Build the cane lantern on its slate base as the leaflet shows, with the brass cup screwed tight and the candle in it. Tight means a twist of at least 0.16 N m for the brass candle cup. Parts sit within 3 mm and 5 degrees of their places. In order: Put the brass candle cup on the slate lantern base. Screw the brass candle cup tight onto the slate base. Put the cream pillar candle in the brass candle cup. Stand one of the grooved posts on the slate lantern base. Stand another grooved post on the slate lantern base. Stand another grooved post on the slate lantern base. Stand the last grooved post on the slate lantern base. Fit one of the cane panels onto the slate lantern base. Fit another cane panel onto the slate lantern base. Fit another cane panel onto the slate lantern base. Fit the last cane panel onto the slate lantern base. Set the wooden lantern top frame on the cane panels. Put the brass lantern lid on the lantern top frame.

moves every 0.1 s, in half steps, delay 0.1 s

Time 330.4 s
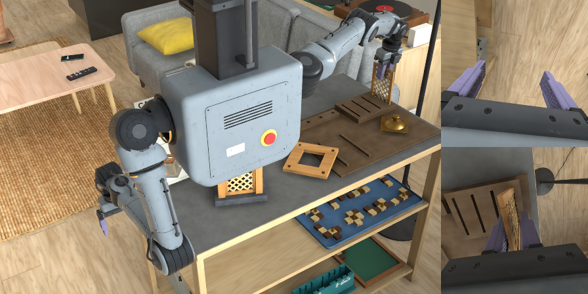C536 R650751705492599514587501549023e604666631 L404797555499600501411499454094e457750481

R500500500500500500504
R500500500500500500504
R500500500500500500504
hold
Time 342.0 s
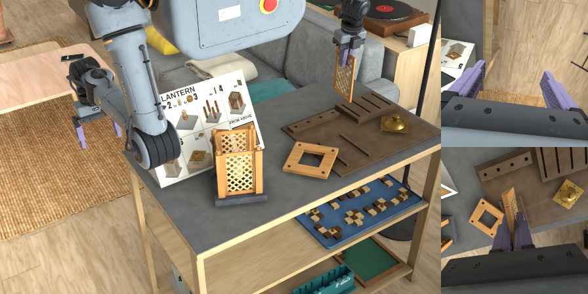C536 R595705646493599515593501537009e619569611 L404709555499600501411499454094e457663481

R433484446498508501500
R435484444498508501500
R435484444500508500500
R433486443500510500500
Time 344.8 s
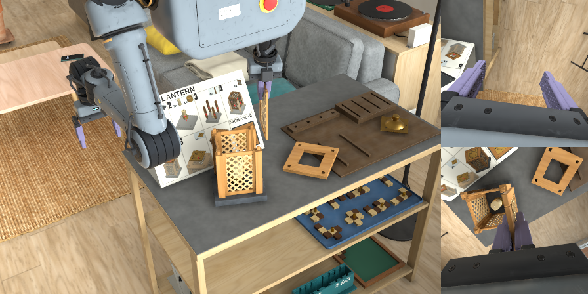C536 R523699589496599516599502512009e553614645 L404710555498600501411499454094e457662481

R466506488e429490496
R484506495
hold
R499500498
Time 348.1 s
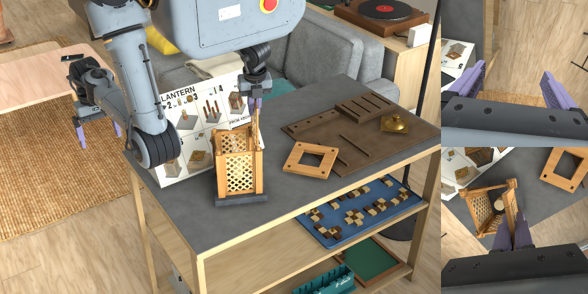C536 R517711586497599515599501512009e539616644 L404709555499600501411499454094e457662481

R500510500
R500510500e515510496
R500510500
R500510500e516512495
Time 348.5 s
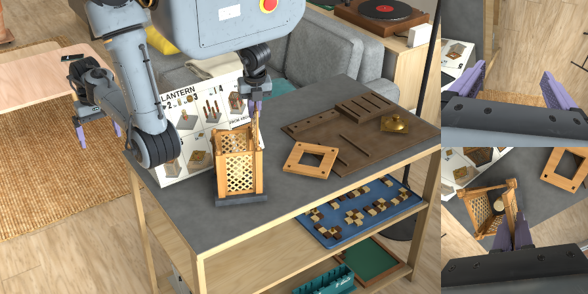C536 R517713586497599515599501511009e541618643 L404709555499600501411499454094e457662481

R500510500
R500510500e518512494
R500512500
R500512500e518510494
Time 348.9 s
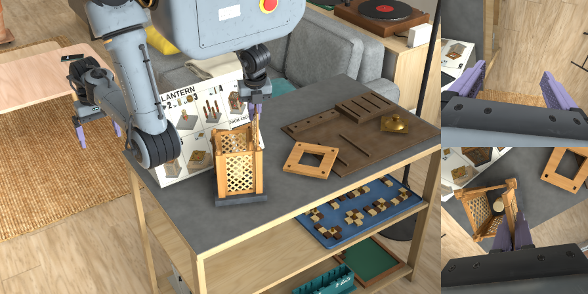C536 R517716587497599516599501511009e545620643 L404709555499600501411499454094e457662481

R500510500
R500510500e518512494
R500510500
R499510498e515510493
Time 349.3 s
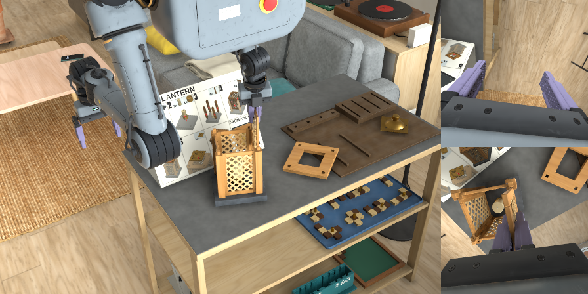C536 R517718587497599515599501512009e548622641 L404709555499600501411499454094e457662481

R500510500
R500512500e517510492
R500512500
R500510500e514508495
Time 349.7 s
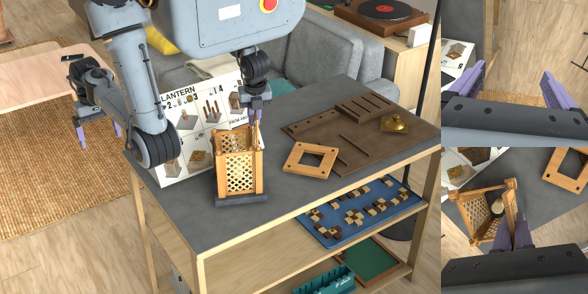C536 R517721586497599515599501512009e552624640 L404709555499600501411499454094e457662481

R500510500
R500510500
R500510500
R500510500
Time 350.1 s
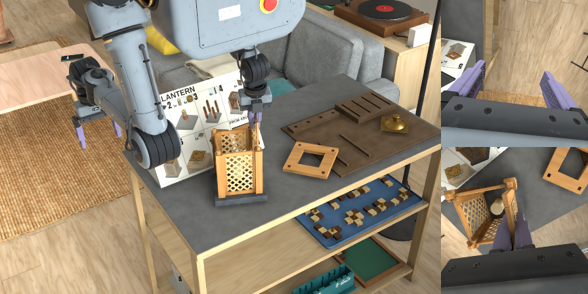C536 R517723587497599516599501512009e553626639 L404709555499600501411499454094e457662481

R500512500e511506494
R500512500
R500510500e512508493
R499510498
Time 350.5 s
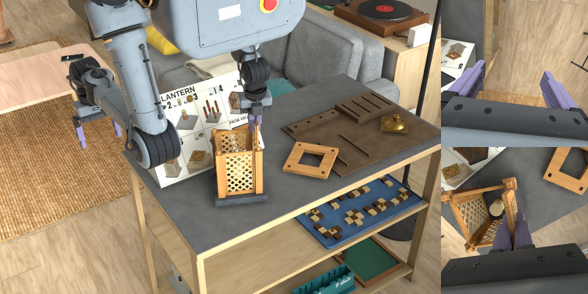C536 R517726587497599516599501512009e555627639 L404709555499600501411499454094e457662481

R500510500e512508493
R500510500
R502512499
R499512498
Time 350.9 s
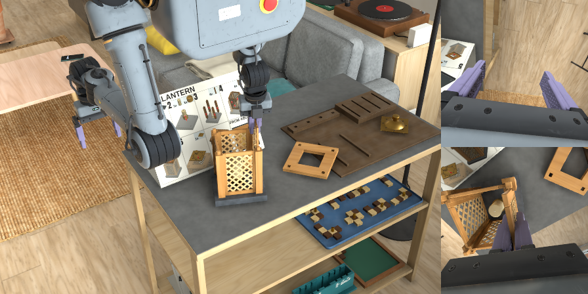C536 R517728587497599516599501512009e557629637 L404709555499600501411499454094e457663481

R500510500
R500510500
R500510500
R499510498
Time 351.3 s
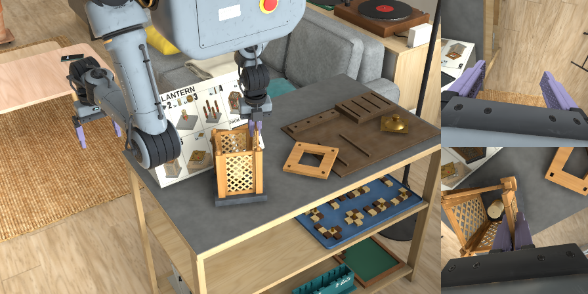C536 R517731586497599516599501512009e557629637 L404709555499600501411499454094e457663481

R500510500e506504495
R500512500
R500512500e510506493
R499510498
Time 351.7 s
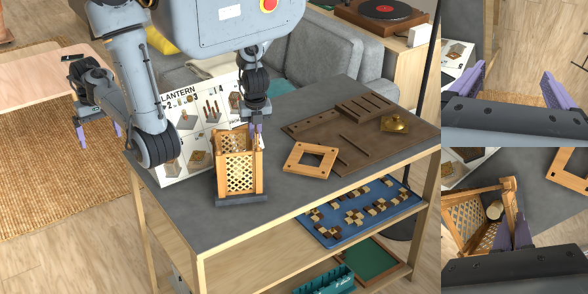C536 R516733586497599516599501512009e558630636 L404709555499600501411499454094e457662481

R500510500e510506493
R498510501
R500510500
R502510499
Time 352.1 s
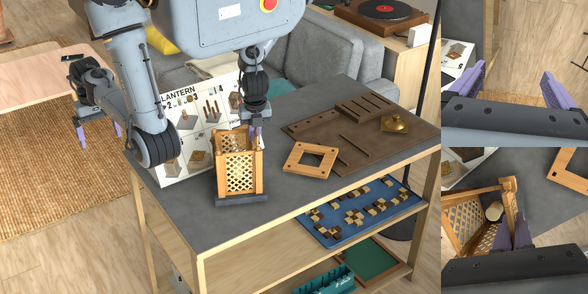C536 R516736587497599516599501512009e559631635 L404709555499600501411499454094e457662481

R500510500
R500512500
R500512500
R500510497
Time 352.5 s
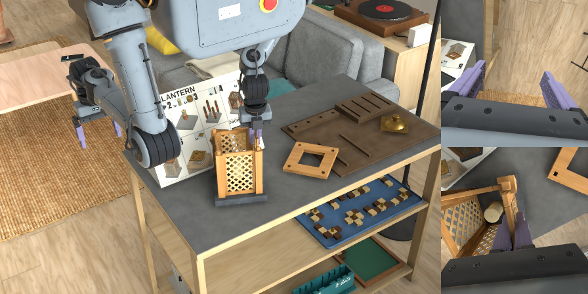C536 R516738587497599516599501512009e559632635 L404709555499600501411499454094e457662481

R500510500
R500512500e508508494
R500512500
R500510500e508508494
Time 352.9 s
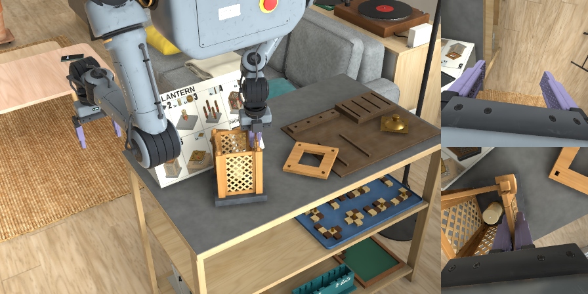C536 R517741586497599516599501512009e559634634 L404709555499600501411499454094e457662481

R500510500
R500510500
R499510498
R500512500
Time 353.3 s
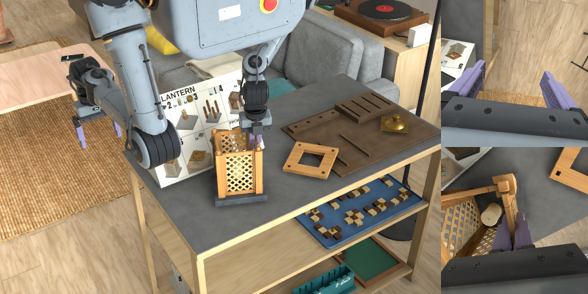C536 R516743587497599516599501512009e560635633 L404709555499600501411499454094e457662481

R502512499
R500510500
R499508498
R499506498
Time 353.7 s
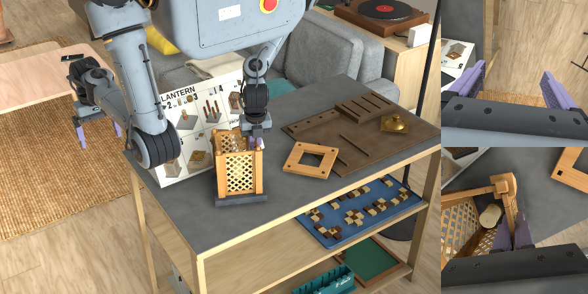C536 R516746587497599516599501512009e559635632 L404709555499600501411499454094e457662481

R500506500e506504495
R500506500
R502506499e513506490
R500500500e500500500
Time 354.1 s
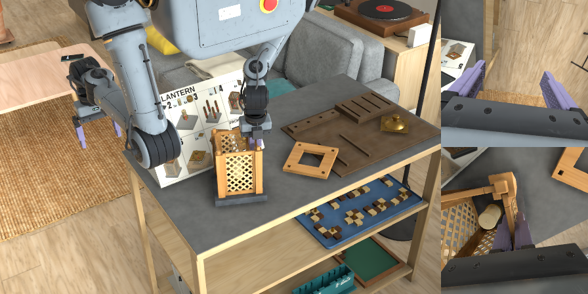C536 R516747586497599516599501512009e559636632 L404709555499600501411499454094e457662481

hold
hold
hold
hold
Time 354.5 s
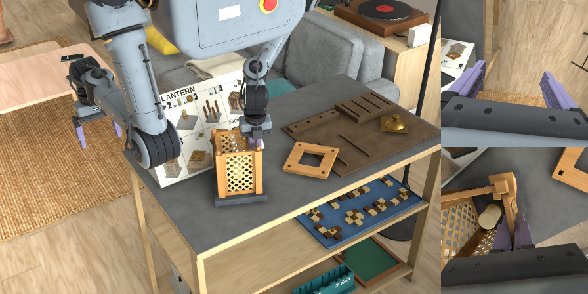C536 R516747587497599516599501512009e559636632 L404709555499600501411499454094e457662481

hold
R500500500500500500517
hold
hold
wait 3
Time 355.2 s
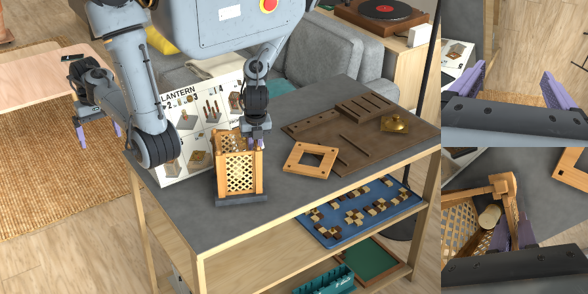C536 R516747587497599516599501512023e559636632 L404709555499600501411499454094e457662481

hold
hold
R500488500
R500476500
R500460500
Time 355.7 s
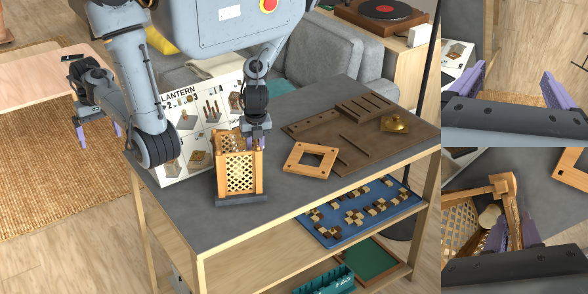C536 R516746586497599515599501512026e560636632 L404709555499600501411499454094e457662481

R499444498500500500504
R500432500
R506430501500502500500
R522444506499506498500
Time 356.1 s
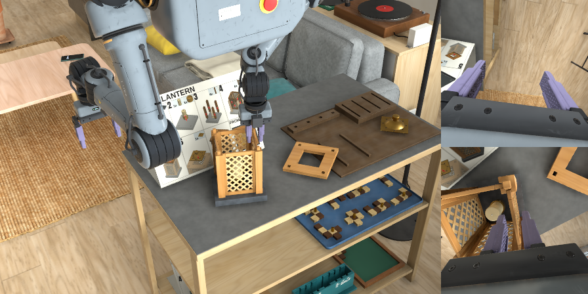C536 R516734586496599515599502512027e565633633 L404709555499600501411499454094e457662481

R540464512499510498505
R559486518499512498500e559458508
R574500521499516498505
R577504522499518498500
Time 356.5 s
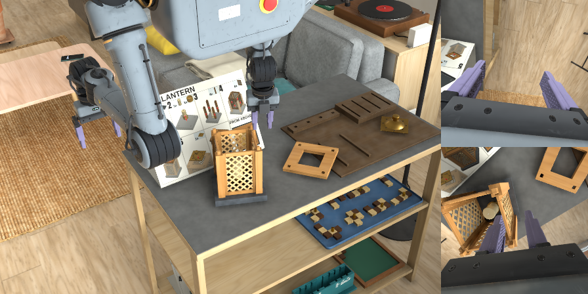C536 R525725589498599515600501505035e575627634 L404709555499600501411499454094e457662481

R576508520497518500504e595458473
R570522519497516500500e593470457
R566534517496516498503
R560546519497518500500
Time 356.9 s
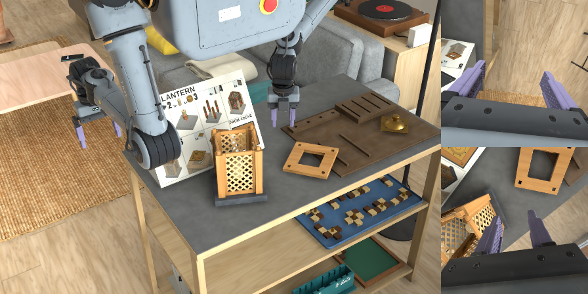C536 R541728594501599513600500491044e595618629 L404709555499600501411499454094e457663481

R556554517499518498503e529500475
R559554515499516498500
R557552515497516500503
R556552517497518500500
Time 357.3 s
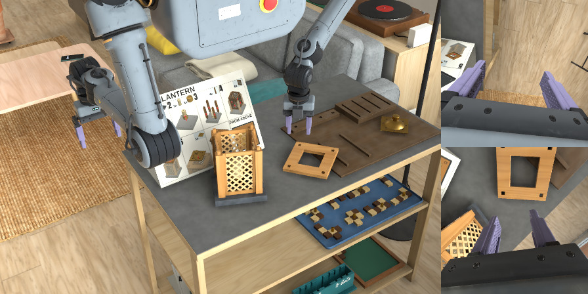C536 R556741598505599511597498477054e602617623 L404709555499600501411499454094e457662481

R555552516499518498503
R557552515499518498500
R557552515497516500500
R554554514497514500500
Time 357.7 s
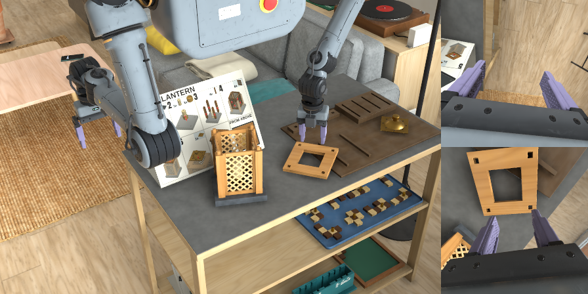C536 R567751601506599509594497465056e602619621 L404709555499600501411499454094e457662481

R548558513499512498500
R535554513
R525546513500502500505e477528500
R515532509
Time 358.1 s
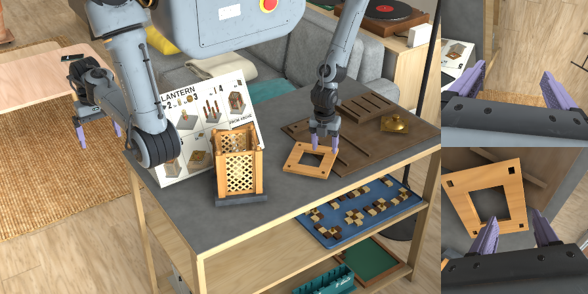C536 R578764604508599507590496458056e600625619 L404709555499600501411499454094e457662481

R506520505
R504508502500500500497
hold
hold
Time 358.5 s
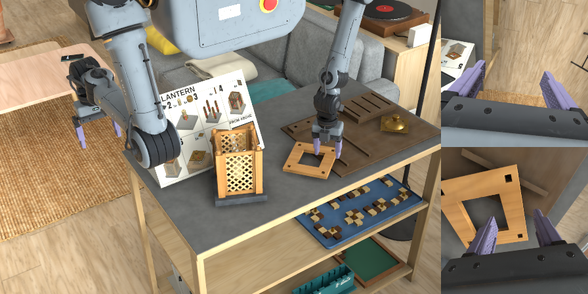C536 R580769606507600507590496457061e597628619 L404709555499600501411499454094e457662481

R500500500500500500507
hold
hold
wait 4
R500504500499500498503
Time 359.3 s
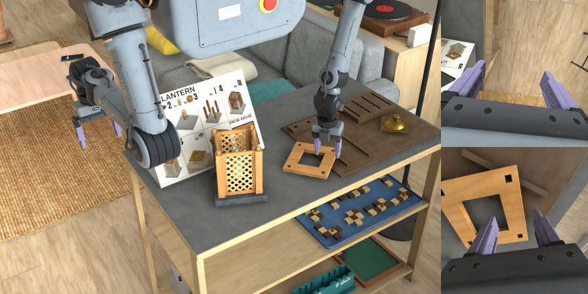C536 R580769606507600507590496457058e597628619 L404709555499600501411499454094e457662481

R500510500499500498497
R501518502
R501524502500500500492
R501528502
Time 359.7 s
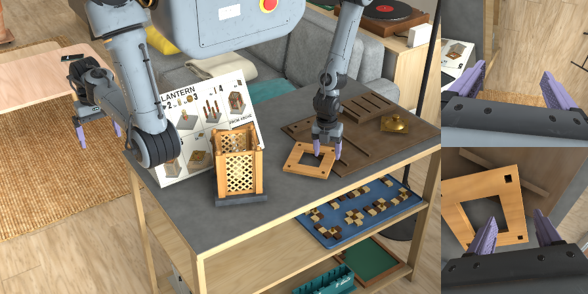C536 R580771606508599506590495457061e595630619 L404709555499600501411499454094e457662481

R501530502
R501528502
R501522502
R501514502
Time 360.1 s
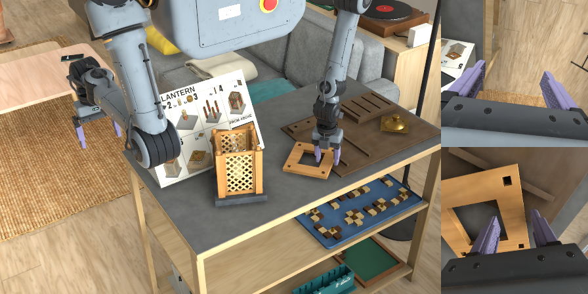C536 R580777606508600506590495457053e592636617 L404709555499600501411499454094e457662481

R502508499
R500504500500500500503
hold
R500500500
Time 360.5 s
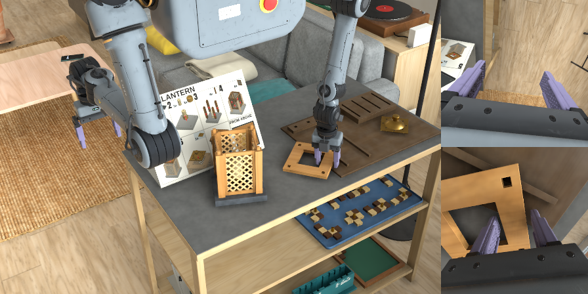C536 R581780606508600506590495457053e590637616 L404709555499600501411499454094e457662481

R500500500500500500460
R500500500500500500460
R500500500500500500460
R500500500500500500460
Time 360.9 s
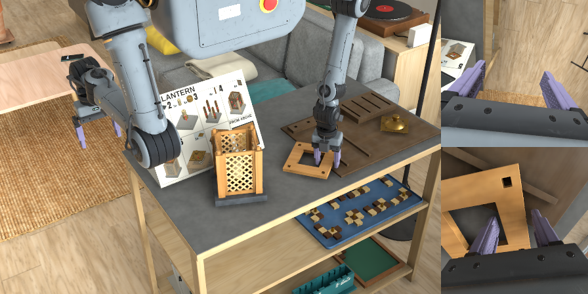C536 R581780606508600506590495457056e590637616 L404709555499600501411499454094e457662481

R500500500500500500460
R500500500500500500490
R500500500500500500490
R500500500500500500490
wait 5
R500492500
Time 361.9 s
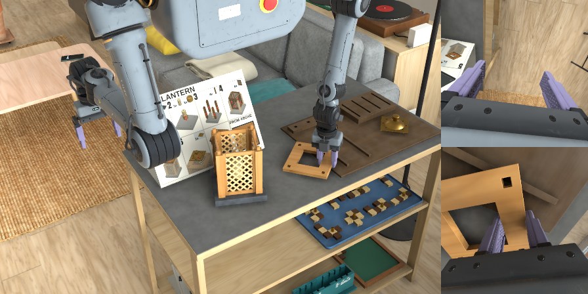C536 R581780606508600506590495457037e590637616 L404709555499600501411499454094e457662481

R499482498
R498468501
R497456500
R494448499500496500500
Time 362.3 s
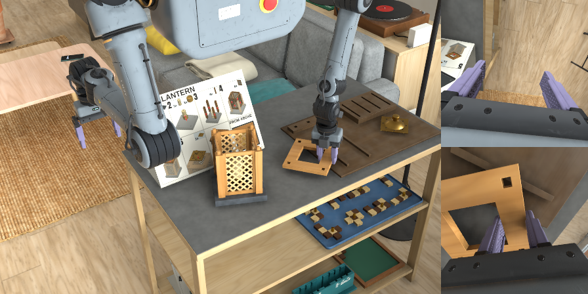C536 R580774606508599506590495457037e593634618 L404709555499600501411499454094e457662481

R490444497498492501500
R489442496498490504500
R489442496498490504500e539454498
R488442497498490504500
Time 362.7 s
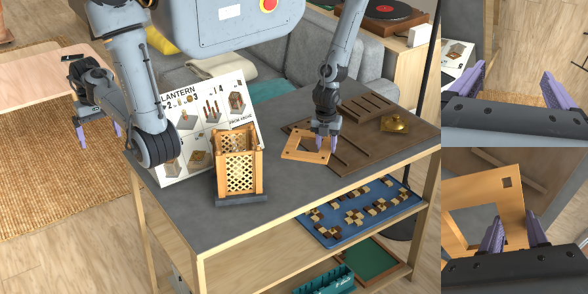C536 R578762605507600505593496463037e600624620 L404709555499600501411499454094e457662481

R488444497498488504500
R489444499498488504500
R489442499497490502500
R486442498497488502500
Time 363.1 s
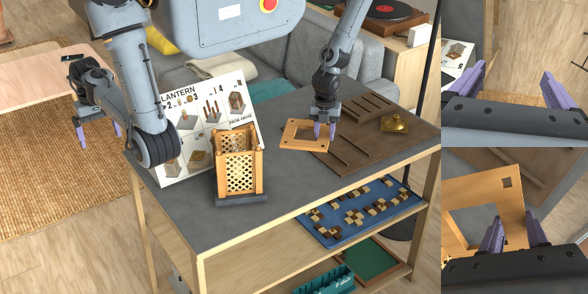C536 R576749605504600504596498471037e607614619 L404709555499600501411499454094e457662481

R486444498498488504500
R488444497498490504500
R490444497498490504500
R489450499500490503500
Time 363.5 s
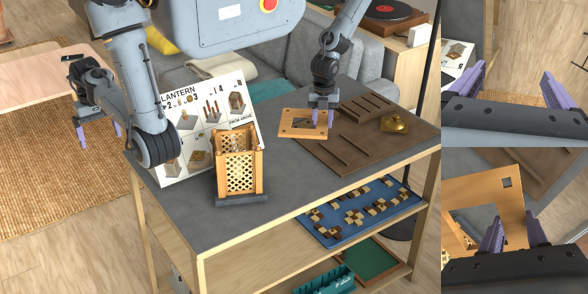C536 R573736604501600503598499480037e613605617 L404709555499600501411499454094e457662481

R490460497500492503500
R493474498498494501500
R497484500
R497492500
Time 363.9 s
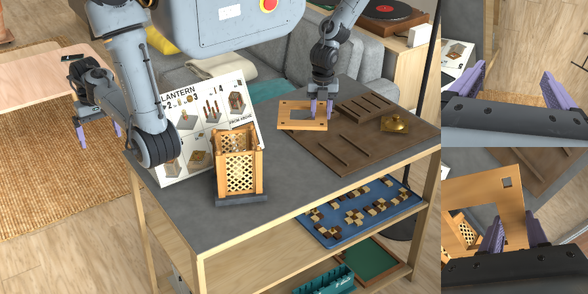C536 R571728604500600502599500486037e617598614 L404709555499600501411499454094e457662481

hold
R498500501500500503500
hold
hold
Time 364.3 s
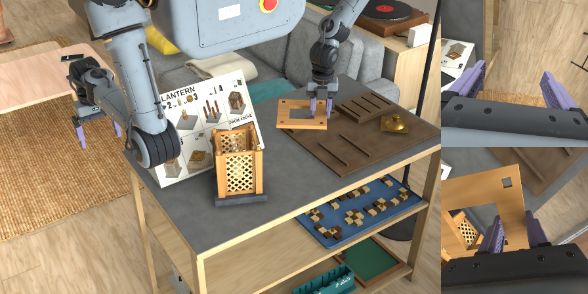C536 R571728604499600502599501485037e617598614 L404709555499600501411499454094e457662481

R492498496500498500500
R481498495
R467500490500496500500
R455500484500492500500
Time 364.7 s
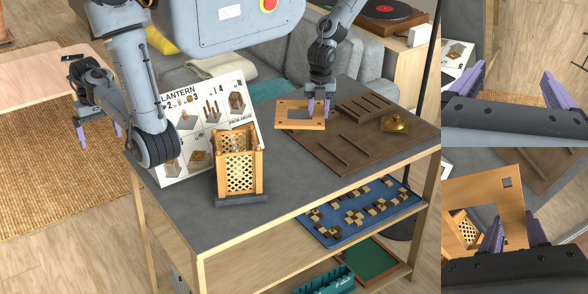C536 R568728603500600502599501487037e617599614 L404709555499600501411499454094e457662481

R444500480501490502500
R439500479501490502500e465534530
R439500479500490500500
R437498483500492500500
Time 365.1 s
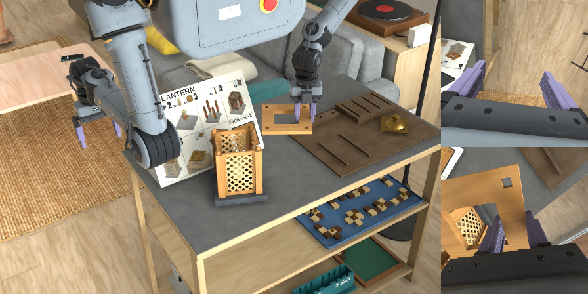C536 R556728598499600502600501494037e611605620 L404709555499600501411499454094e457662481

R439498479498492501500
R437500477498490501500
R436500479500490500500
R436500479500490500500
